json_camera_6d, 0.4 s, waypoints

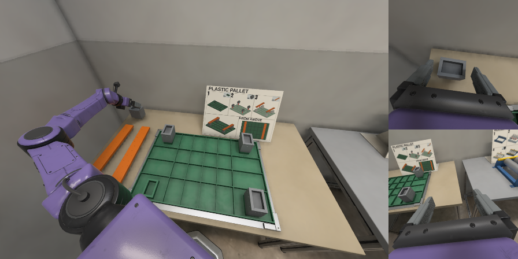R 532 356 163, 16 -38 91, 99 8 -15, 94. L -411 -165 854, 16 0 99, 97 16 -16, 92. Base. Head 34 46. Camera 622, 0 -70 -72
{"right": {"position": [0.532, 0.356, 0.163], "rotation": [0.015, -0.923, -0.386, 0.986, 0.077, -0.146], "gripper": 0.094}, "left": {"position": [-0.411, -0.165, 0.854], "rotation": [0.162, -0.986, -0.028, 0.974, 0.164, -0.157], "gripper": 0.092}, "base": [0.000, 0.000, 0.000], "head": [0.599, 0.800]}

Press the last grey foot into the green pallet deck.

{"right": {"position": [0.532, 0.356, 0.163], "rotation": [0.016, -0.923, -0.385, 0.986, 0.078, -0.146], "gripper": 0.094}, "left": {"position": [-0.409, -0.155, 0.883], "rotation": [0.162, -0.986, -0.028, 0.974, 0.165, -0.156], "gripper": 0.092}, "base": [0.000, 0.000, 0.000], "head": [0.598, 0.800]}
